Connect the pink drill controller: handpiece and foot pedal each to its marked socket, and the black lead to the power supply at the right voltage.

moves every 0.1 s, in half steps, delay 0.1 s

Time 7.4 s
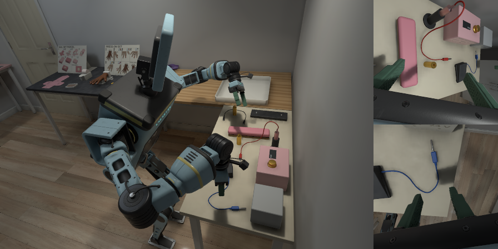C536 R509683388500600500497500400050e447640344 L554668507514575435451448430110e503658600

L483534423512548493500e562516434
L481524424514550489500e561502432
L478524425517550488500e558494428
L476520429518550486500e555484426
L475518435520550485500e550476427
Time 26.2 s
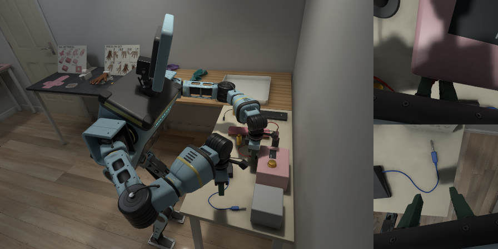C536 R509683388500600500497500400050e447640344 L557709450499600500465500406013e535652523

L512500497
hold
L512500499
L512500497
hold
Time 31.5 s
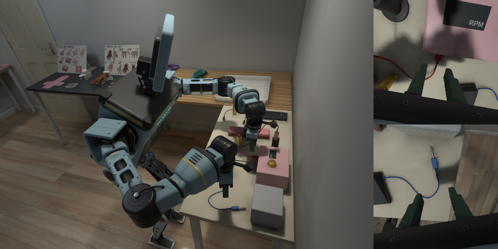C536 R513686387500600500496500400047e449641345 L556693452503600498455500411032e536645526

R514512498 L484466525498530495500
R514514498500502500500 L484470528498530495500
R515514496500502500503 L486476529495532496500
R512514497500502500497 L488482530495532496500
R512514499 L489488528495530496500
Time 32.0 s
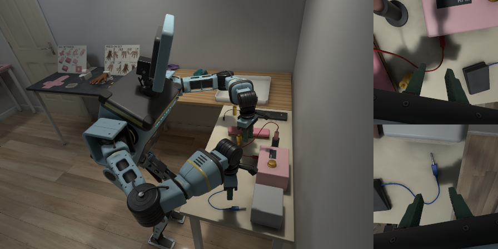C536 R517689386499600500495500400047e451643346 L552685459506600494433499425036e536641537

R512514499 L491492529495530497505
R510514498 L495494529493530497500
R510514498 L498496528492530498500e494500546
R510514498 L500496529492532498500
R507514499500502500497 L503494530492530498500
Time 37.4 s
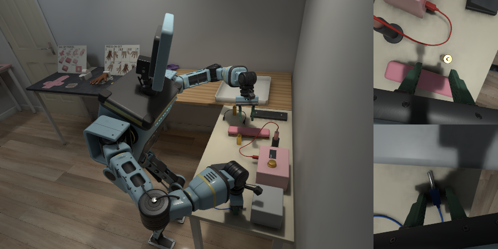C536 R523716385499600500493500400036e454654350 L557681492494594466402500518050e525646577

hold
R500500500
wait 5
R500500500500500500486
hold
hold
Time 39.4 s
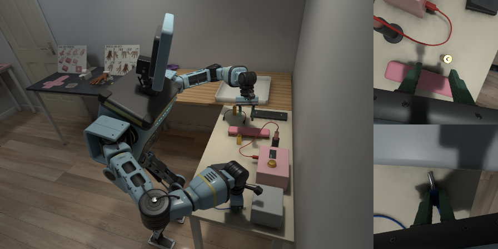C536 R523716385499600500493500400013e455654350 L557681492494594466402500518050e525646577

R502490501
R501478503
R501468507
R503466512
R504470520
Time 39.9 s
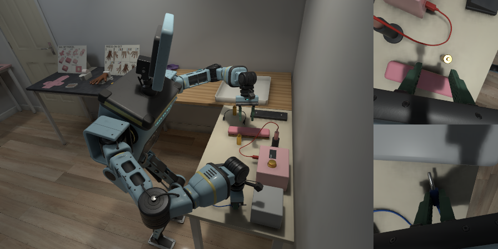C536 R523711386500600500493500400013e455652350 L557681492494594466402500518050e525646577

R509476533
R513480544
R516484554
R520484560
R521488563501502498500
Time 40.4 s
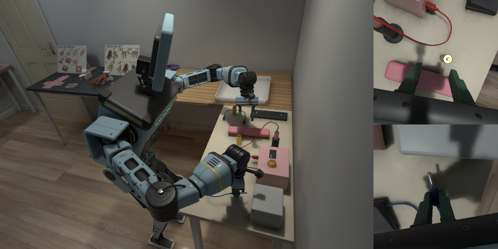C536 R526705397499600500493500400013e461650354 L557681492494594466402500518050e525646577

R523492564
R525494565500504500500
R525496563500506500500
R523502559500510500500
R522504557500512500500
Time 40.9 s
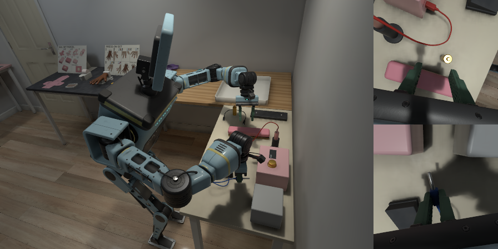C536 R533703414500600500489500401013e472650365 L557681492494594466402500518050e525646577

R521506559501514498500
R523508559501514498500
R523508555500514500500
R524508551500514500500
R528508544500514500500
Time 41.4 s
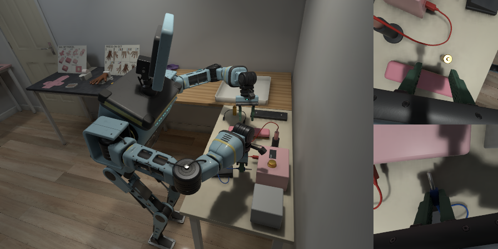C536 R539705430499600500476500403013e480651377 L557681492494594466402500518050e525646577

R529510538500512500500
R526514530501512498500
R520516523501510498500
R514514513501506498500
R510508507500504500500
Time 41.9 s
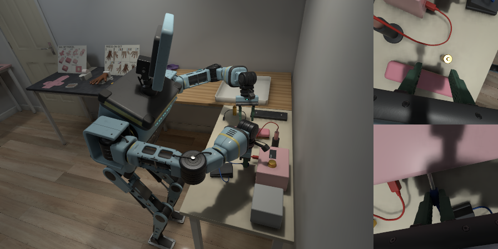C536 R545708438500600500466500406013e485652389 L557681492494594466402500518050e525646577

R505504503
hold
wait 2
R501500498
hold
R503498499
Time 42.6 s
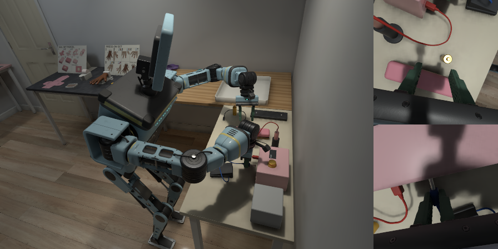C536 R546709439500600500465500406013e486653391 L557681492494594466402500518050e525646577

R504498497
R505500498
R505500498
R505500498
R504500497
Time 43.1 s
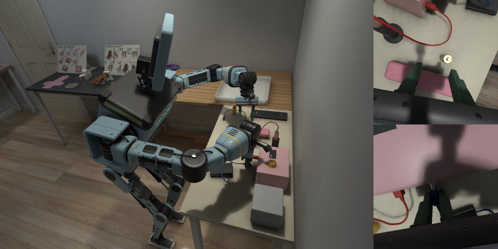C536 R547709438500600500464500407013e486653391 L557681492494594466402500518050e525646577

R504500497
R505500498
R505500498
R505500498
R506498496
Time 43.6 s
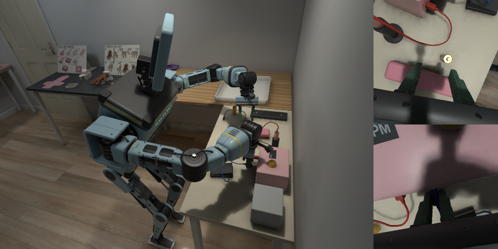C536 R549709437500600500465500406013e486652392 L557681492494594466402500518050e525646577

R508498497
R508500497
R506500496
R506500496
hold
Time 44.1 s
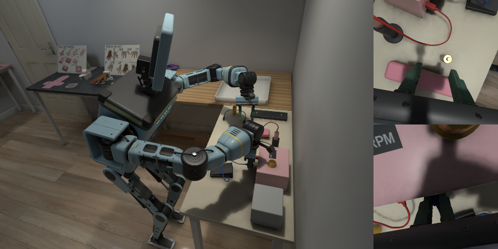C536 R550709437499600500465500406013e486652393 L557681492494594466402500518050e525646577

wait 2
R504500497
R506500496
R509500495
R507498494
R506498496
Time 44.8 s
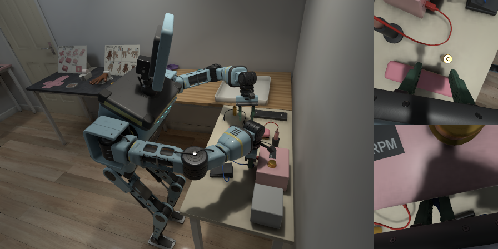C536 R551709437499600500465500406013e487652394 L557681492494594466402500518050e525646577

R506500496
R506500496
R506500496
R509500495
hold
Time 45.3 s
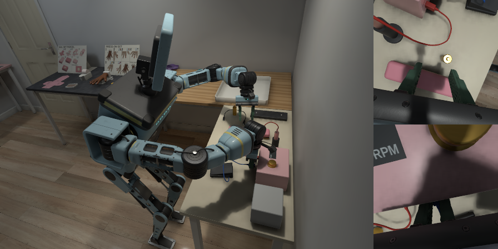C536 R552709436499600500465500406013e487652395 L556681492494594466402500518050e525646577

R509500495
R512500494
R512500493
R514500493
R513500495
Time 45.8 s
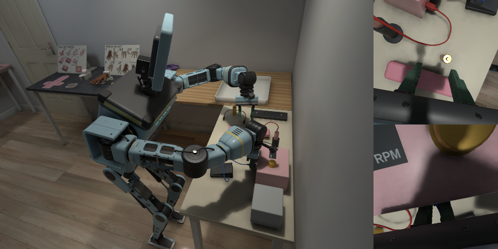C536 R553709436499600500465500406013e487652396 L556681492494594466402500518050e525646577

R512500497
R511500496
R512500494
R512500494
R512500494
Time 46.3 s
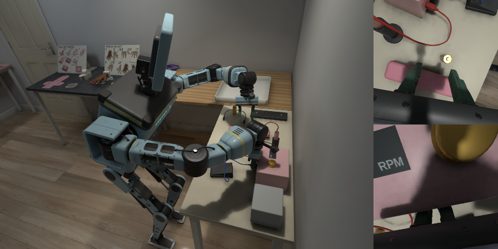C536 R554709436499600500465500406013e488652397 L556681492494594466402500518050e525646577

R511500496
hold
hold
R506500496
R504500497
hold
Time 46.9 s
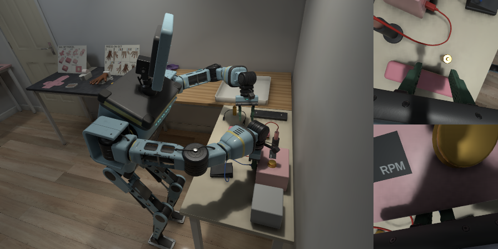C536 R555709435499600500465500406013e488652397 L556681492494594466402500518050e525646577

R501500498
R498500499
hold
hold
R498498499
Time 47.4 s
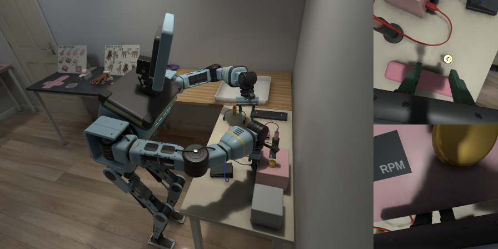C536 R555709435500600500465500406013e488652396 L557681492494594466402500518050e525646577

hold
hold
hold
R496498500
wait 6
R497500501
R500500500500502500514
R500500500500502500511
hold
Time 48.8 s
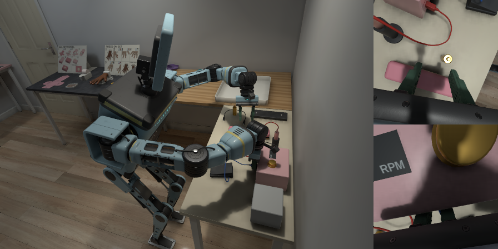C536 R555709435500600500464500407022e487652396 L557681492494594466402500518050e525646577

hold
R500500500500500500508
hold
hold
hold
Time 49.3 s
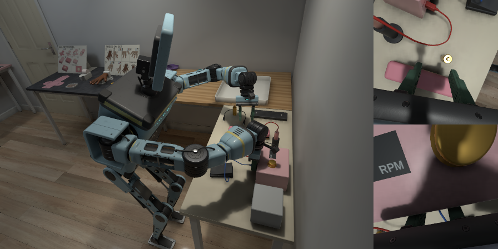C536 R555709435500600500464500407032e487652396 L557681492494594466402500518050e525646577

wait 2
R499494502 L501500503
R497486501 L503500508502500501503
R496472503 L503500517503502499500
R495462502 L505500522504502497495
R490454502 L506502529505502498500
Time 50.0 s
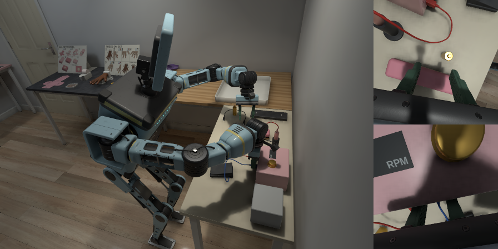C536 R554704436500600500464500407032e487650396 L557681494494594467402500519053e524646578

R484450497500498500500 L507504537507504499500
R476448484499494497500 L508504544507504499500
R465448472496490494500 L508504548507504499500
R451448459497488492500 L507508550510504498500
R440456449497488492500 L505510546510504498497
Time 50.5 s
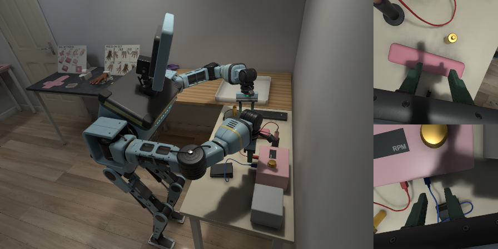C536 R547691432504600499469500405032e485644387 L559682505494596474402500522048e521645582

R439468442497486492500 L505512545508504497507
R440478440499486493500 L506512543508504497500
R443490442499488493500 L506512538510504498500
R447498444500488491500 L506514534510504498500
R449504440500486491500 L505516536510504498500
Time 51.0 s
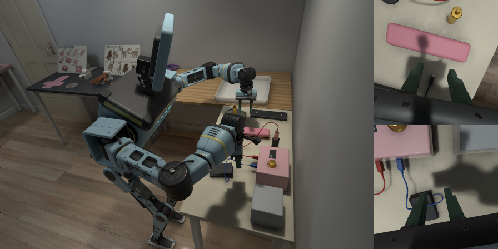C536 R531684417513599498480500402032e472641365 L561685517495598482403500526045e518646587

R449504440500486491500 L505516536510504498497
R448502442499486493500 L504518533508506497507e490494511
R446498441499486493500 L503518530508506497500
R448498442500486491500 L503516526508504497500
R448500442500486491500 L502520523510504498500
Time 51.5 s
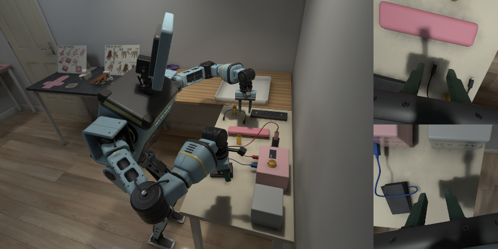C536 R517684401522598500494501400032e453643348 L562690525497599490405500530042e515645590

R447500439500486491500 L503522521508502497500
R446500437500488491500 L504528520505502498497
R447500435500488491500 L502532519505502498500
R449498436500486491500 L502536519505500498500
R452500442501488494500 L501536516505500498500
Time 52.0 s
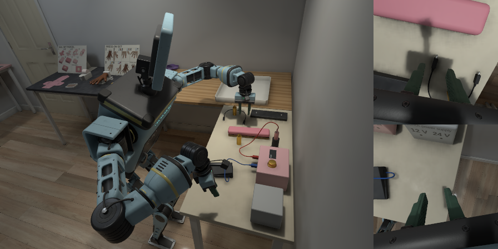C536 R503684384530595503506501400032e428644337 L563697531499600496405500532039e514647592

R461502451500490496500 L503530512505502498500
R469500459500492496500 L500526509
R472500465500492496500 L499522506503500499497
R480500477 L498514504
R489500486501498498500 L499510502
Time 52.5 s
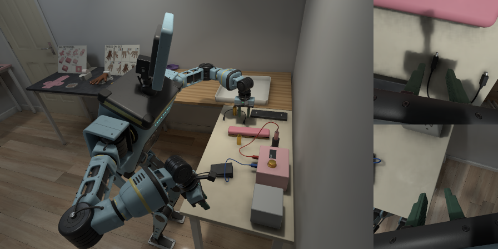C536 R494684373535594505515500401032e407643334 L563704534500600499406500533039e513649592

R496500494
hold
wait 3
L500502500
L502506501500502500500
L502510501
